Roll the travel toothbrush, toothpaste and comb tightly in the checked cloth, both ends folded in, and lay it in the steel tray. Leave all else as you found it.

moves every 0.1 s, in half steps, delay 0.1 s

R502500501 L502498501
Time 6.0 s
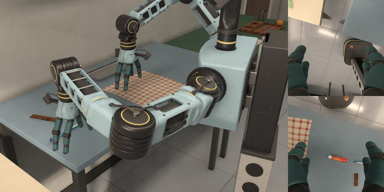C528 R485635532500600500461500408112t519434631i519566631m481566631r481434631e545555573 L446644450500600500539500592112t519566631i519434631m481434631r481566631e495600392

B502497496
B508488485
B515475470
B522463456
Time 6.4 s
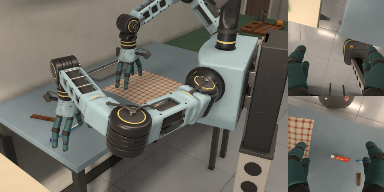C528 R486635537500600501458501409112t519434631i519566631m481566631r481434631e546555576 L445644456500600501542499591112t519566631i519434631m481434631r481566631e493600396

B527454445
B530448439
B531446437
B530448438
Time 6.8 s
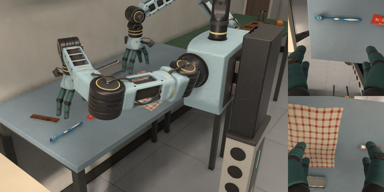C528 R492636577500600499444500417112t519434631i519566631m481566631r481434631e558555601 L438644503500600500556500583112t519566631i519434631m481434631r481566631e477600431

B527453444
B523461453
B517472466
B510485481
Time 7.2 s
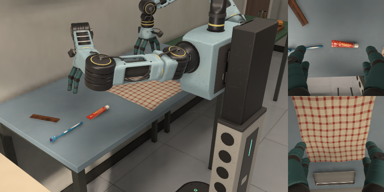C528 R505635611500600499432499427112t519434631i519566631m481566631r481434631e574555626 L440644546500600500568500573112t519566631i519434631m481434631r481566631e467600470

hold
R499496488
hold
hold
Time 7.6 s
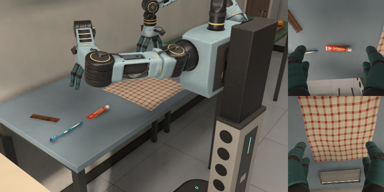C528 R506635613500600500431500428112t519434631i519566631m481566631r481434631e577555630 L441644550500600500569500572112t519566631i519434631m481434631r481566631e466600479

hold
hold
hold
hold
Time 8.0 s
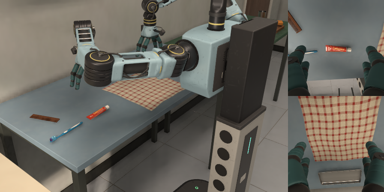C528 R506635614500600500431500428112t519434631i519566631m481566631r481434631e577555630 L441644551500600500569500572112t519566631i519434631m481434631r481566631e465600479

hold
hold
hold
hold
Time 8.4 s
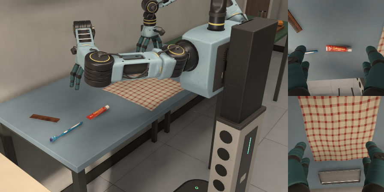C528 R506635614500600500431500428112t519434631i519566631m481566631r481434631e577555630 L440644550500600500569500572112t519566631i519434631m481434631r481566631e465600479

hold
hold
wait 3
R505504509500488500500t500506500i500494500m500494500r500506500 L481510493500494500500t500494500i500506500m500506500r500494500
R507508517500472500500t500512500i500488500m500488500r500512500 L456524483500486500500t500488500i500512500m500512500r500488500
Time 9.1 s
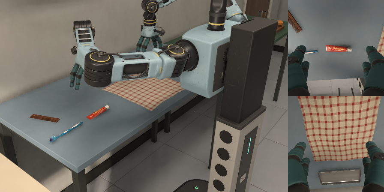C528 R506635614500600500431500428112t519434631i519566631m481566631r481434631e577555630 L440644550500600500569500572112t519566631i519434631m481434631r481566631e465600479

R510512528500452500500t500511500r500511500 L425542471500478500500t500488500i500512500m500512500r500488500
R510516537500438500500t500511500i500489500m500489500r500511500 L405552464501472502500t500489500i500511500m500511500r500489500
R511520540500428500500t500511500i500489500m500489500r500511500 L393560457499468502500t500489500i500511500m500511500r500489500
R512520544500424500500t500511500i500489500m500489500r500511500 L388562455499466502500t500489495i500511497m500511497r500489497
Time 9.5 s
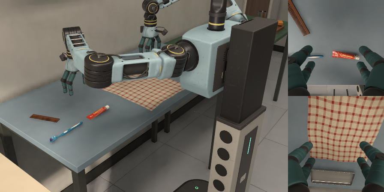C528 R507637618500600500451500413087t519449631i519552631m481552631r481448632e578557634 L429651546501600500560499580087t519551631i519448631m481448631r481552631e465602479

R512522544500424500500t500511500i500489500m500489500r500510500 L386562455499466502500t500489488i500511491m500511491r500489491
R512522544500424500500t500511500i500489500m500489500r500510500 L386562455499466504500t500484482i500514485m500514485r500486485
R512522544500424500500t500511500i500489500m500489500r500511500 L388562455499466504500t500486485i500515483m500515483r500485483
R512520544500422500500t500512500i500489500m500489500r500511500 L390560456499468504500i500512487m500512487r500488487
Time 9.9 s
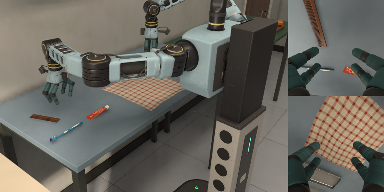C528 R509641625500600499492499400060t519463632i519539632m481539632r481460632e580562641 L410661539502600500545499590053t519533617i519464621m481464621r481536621e463603483

R513520546500422500500t500512499i500488499m500488499r500511499 L404552460499472504500t500497499i500506497m500506497r500494497
R515520546500422500500t500511499i500488499m500488499r500512499 L422542468501476504500t500499499i500503497m500503497r500497497
R512520544500422500500t500506500i500489500m500489500r500512500 L450526479t500495497i500508497m500508497r500492497
R514522544502422499500t500504500i500495500m500495500r500505500 Lt500489493i500517491m500517491r500483491
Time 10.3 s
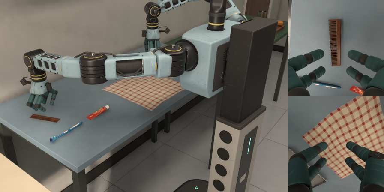C528 R510644632500600499534499406032t519477631i519526631m481526631r481473631e582568647 L395669534501600500530499595038t519527612i519473613m481473613r481527613e460606492

R514522544502422499500i500496500m500496500r500505500 Lt500498499i500502499m500502499r500498499
R512522544501424502500t500506499i500492498m500492498r500508498e512526522 Lt500504501i500495500m500495500r500505500
R512520544501424502500t500501500i500499500m500499500r500501500 Lt500507503i500491502m500491502r500509502
R512520544500422500500i500500501m500500501r500501500
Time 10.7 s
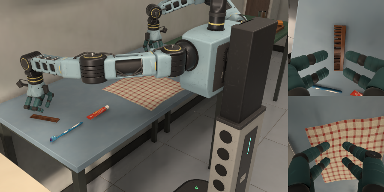C528 R512648639500600499570499429020t519482631i519519630m481519630r481481630e585572651 L393670533500600500528499596030t519524610i519478610m481478610r481523610e459607494

R512522544500422500500i500502501m500502501r500498501
R512522544500422500500
R512522544500422500500t500499500
R512520544501422502500
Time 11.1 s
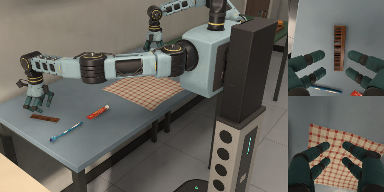C528 R513651647501600499593499465023t519481631i519520631m481520631r481480631e587577655 L393670533500600500528500596036t519526611i519474610m481474610r481526610e459607494

R514520544501422502500
R514520544501422502500
R513520546500422500500e507522510
R512522544500422500500 Le497494505
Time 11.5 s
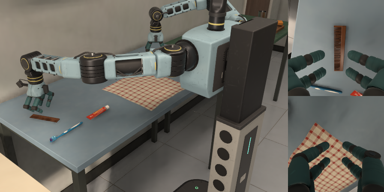C528 R515655654500600499600500507024t519480631i519520631m481520631r481480631e590582658 L393670533500600500528500596036t519526611i519474610m481474610r481526610e459607494

R512522544500424500500
R512522544500424500500
R514522544500424500500
R512520542501426502500
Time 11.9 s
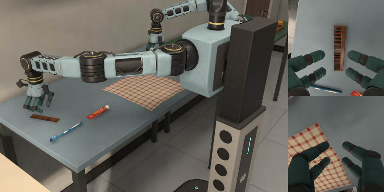C528 R516658661501600499588500548024t519480631i519520631m481520631r481480631e591585659 L393670533500600500528500596036t519526611i519474610m481474610r481526610e459606494

R512516534501438502500
R509512526501452502500
R507506517500470500500
hold
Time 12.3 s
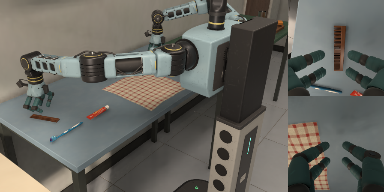C528 R518661666500600499567500574024t519480631i519520631m481520631r481480631e592588661 L393670533500600500529500596036t519526611i519474610m481474610r481526610e459606494

R503500503
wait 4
R504498499 L504496501
R506498500
L506496500
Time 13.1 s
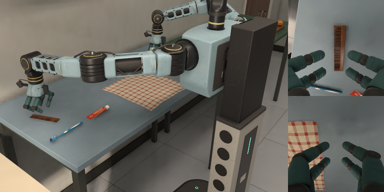C528 R518661667501600500564500577024t519480631i519520631m481520631r481480631e592589661 L393670533500600500529500596036t519526611i519474610m481474610r481526610e459606494

hold
L504496501
hold
hold
L508516506498500501500
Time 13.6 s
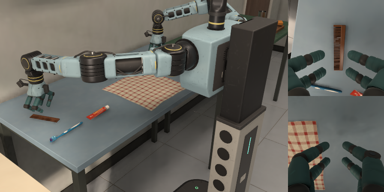C528 R518661667500600500564500577024t519480631i519520631m481520631r481480631e593589661 L393670533500600500528500596036t519526611i519474610m481474610r481526610e459606494

L511534511
L512548513
L509550510
L505546505
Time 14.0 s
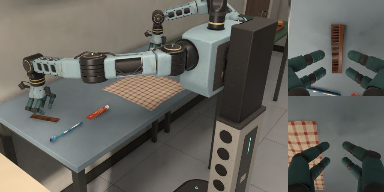C528 R518661667500600500564500577024t519480631i519520631m481520631r481480631e593589661 L394674534500600500528500596036t519526611i519474610m481474610r481526610e459607495

L504540501
L504532499
L504524499
L504516499
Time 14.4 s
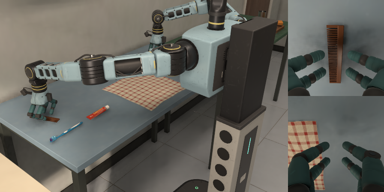C528 R518661667500600500564500577024t519480631i519520631m481520631r481480631e593589661 L394681535500600499529500596036t519526611i519474610m481474610r481526610e459609496

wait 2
Lr500501501
hold
Lt500501501m500499501
L502504499t500496499i500504499m500504499r500496499
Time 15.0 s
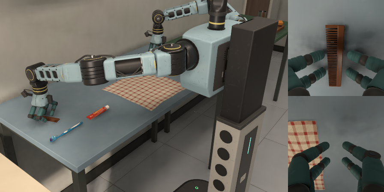C528 R518661667500600499564500577024t519480631i519520631m481520631r481480631e593589661 L394683535500600500528500596036t519526610i519474610m481474610r481526610e459610497

L502502499
L502500499
Lt500495500i500506500m500506500r500495500
Lt500495500i500505500m500505500r500495500
Lt500495500i500505500m500505500r500495500
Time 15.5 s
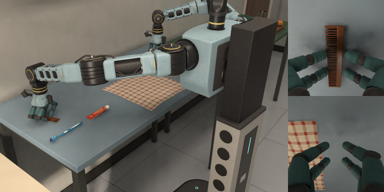C528 R518661667500600499564500577024t519480631i519520631m481520631r481480631e593589661 L394683535500600500529500596027t519521609i519478609m481478609r481522609e459610497

L504498499i500505500m500505500r500495500
Lt500499499i500502499m500502499r500499499
Lt500498498i500504497m500504497r500497497
Lr500497497
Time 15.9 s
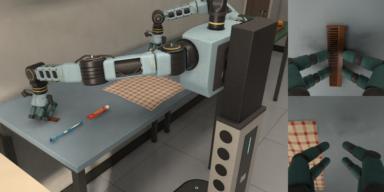C528 R518661667500600500564500577024t519480631i519520631m481520631r481480631e593589661 L394683535500600500528500596018t519517609i519483609m481483609r481518609e459610497

Lt500497499i500503498m500503498r500496498
Li500504498m500504498
Lr500496499
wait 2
L502494499
L501486498
L502478499
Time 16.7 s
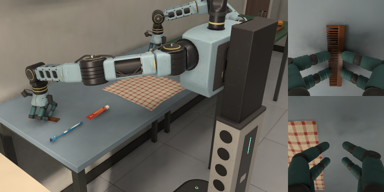C528 R518661667500600499564500577024t519480631i519520631m481520631r481480631e593589661 L394683535500600500528500596016t519516608i519484608m481484608r481516608e459610496

L504470499
L504458499
L507444502
L521440515500494500500
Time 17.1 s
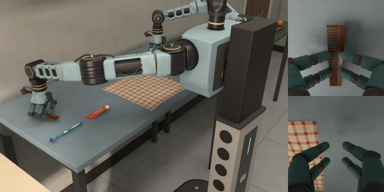C528 R518661667501600500564500577024t519480631i519520631m481520631r481480631e593589661 L394679535500600500528500596016t519516608i519484608m481484608r481516608e459609495

L542446532500486500500
L571462555500478500500
L595480573500470500500
Re496504499 L611494585499466498500e503490489
